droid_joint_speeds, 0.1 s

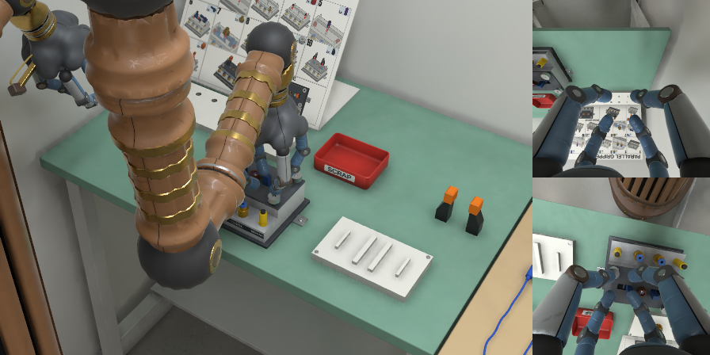R joints -17 1 -8 103 0 -105 -39, 502 -48 108, 0 0 -100, 44 90 0, 36, tips 0 -28 178, 29 0 178, 0 28 178, -28 0 178. L joints 9 -37 3 144 3 -79 -48, 380 304 221, 46 6 -88, -72 61 -33, 50, tips 0 35 179, 35 0 179, 0 -35 179, -34 0 179. Torso joints 645. Base. Camera -348 -800 1102, 56 50 -66, 67 -74 0

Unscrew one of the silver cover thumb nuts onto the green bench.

[0.04, -0.08, 0.04, 0.08, -0.01, 0.00, 0.42, 0.82, 0.000, -0.024, 0.015, 0.021, 0.000, 0.018, 0.000, 0.024, 0.018, -0.027, 0.000, 0.018, 0.00, 0.00, 0.00, 0.00, 0.00, 0.00, 0.00, 0.75, 0.000, 0.000, 0.000, 0.000, 0.000, 0.000, 0.000, 0.000, 0.000, 0.000, 0.000, 0.000, 0.000, 0.000, 0.000, 0.00]
